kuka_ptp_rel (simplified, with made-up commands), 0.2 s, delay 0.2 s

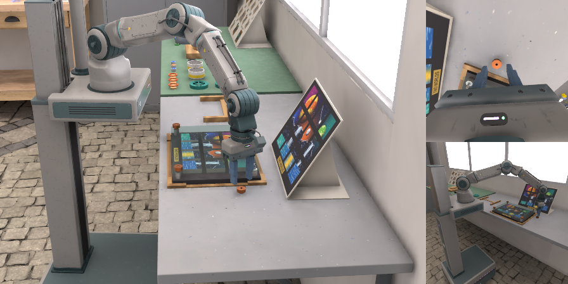R joints 36 66 -22 60 24 58 -5, 523 -481 50, 0 0 -100, -80 -60 0, 42. Torso joints 611. Base. Camera 507 -1942 822, -4 91 -41, 100 4 0

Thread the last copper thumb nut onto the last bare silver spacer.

PTP_REL {A1 -0.05, A2 0.40, A3 0.08, A4 -0.08, A5 0.06, A6 -0.31, A7 0.07}
